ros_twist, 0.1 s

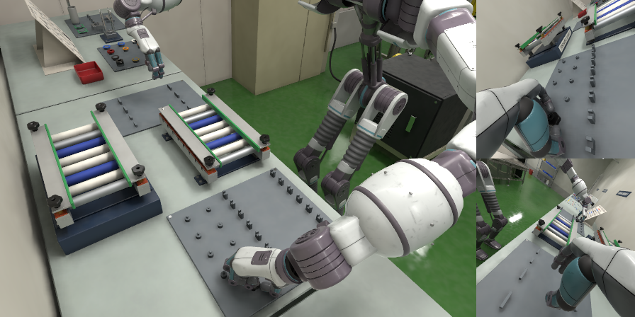R 671 -430 126, 0 0 -100, 0 100 0, 52, tips 21 22 153, 34 94 155, 9 94 154. L 800 466 -1, 2 -3 -100, -61 79 -4, 20, tips 24 -30 133, 25 -86 135, 9 -54 93. Base. Camera 1034 774 723, -40 -64 -66, -85 53 0

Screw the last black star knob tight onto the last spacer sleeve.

right_twist: {linear: {x: 0.000, y: 0.000, z: 0.000}, angular: {x: 0.00, y: 0.00, z: 0.00}}
right_gripper: {position: 0.052}
right_thumb: {thumb_x: 0.000, thumb_y: 0.000, thumb_z: 0.000}
right_index: {index_x: 0.000, index_y: 0.000, index_z: 0.000}
right_middle: {middle_x: 0.000, middle_y: 0.000, middle_z: 0.000}
left_twist: {linear: {x: 0.000, y: 0.000, z: 0.000}, angular: {x: 0.00, y: 0.00, z: 0.00}}
left_gripper: {position: 0.015}
left_thumb: {thumb_x: 0.000, thumb_y: 0.000, thumb_z: 0.000}
left_index: {index_x: 0.001, index_y: 0.013, index_z: -0.001}
left_middle: {middle_x: 0.000, middle_y: 0.000, middle_z: 0.000}
cmd_vel: {linear: {x: 0.000, y: 0.000}, angular: {z: 0.00}}
